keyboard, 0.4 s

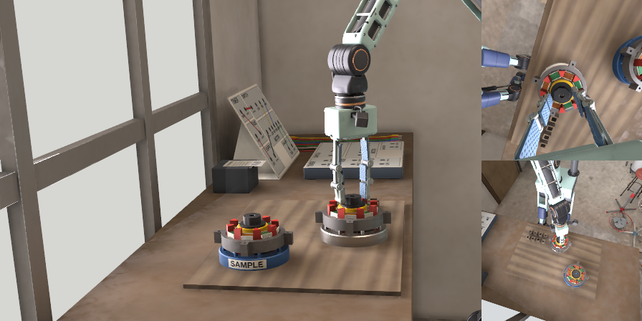R 218 382 1467, 0 100 0, -92 0 -39, 48. Base. Camera 495, -1 20 98, 100 6 0

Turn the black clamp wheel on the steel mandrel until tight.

> q48
